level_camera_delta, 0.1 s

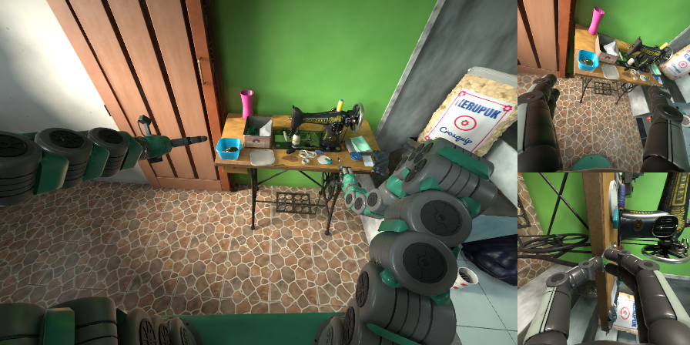R 411 730 721, 7 28 96, 2 -96 28, 1, tips 0 -10 144, 12 8 145, -12 9 145. L -238 405 528, 37 50 79, 91 -36 -20, 126, tips 0 75 145, 12 -74 147, -12 -74 147. Camera 1493, 0 71 70, 100 0 0

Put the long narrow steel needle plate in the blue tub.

R500501503500500500499t500509496i500493497m500493497 L500500500
